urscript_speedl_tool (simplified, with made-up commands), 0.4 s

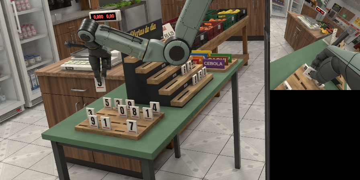R -208 416 1458, -7 100 2, 23 -1 97, 3, tips 20 44 148, 31 67 150, 8 66 150, -13 51 68. Base. Camera 1391, -4 32 95, 99 13 0

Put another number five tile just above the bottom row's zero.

speedl(in_tool([-0.104, 0.157, -0.078, 0.03, -0.05, -0.37]), a=5)
rq_move(255)
set_thumb([0.000, 0.000, 0.000])
set_index([0.000, 0.000, 0.000])
set_middle([0.000, 0.000, 0.000])
set_ring([0.000, 0.000, 0.000])
set_base([0.000, 0.000, 0.000])
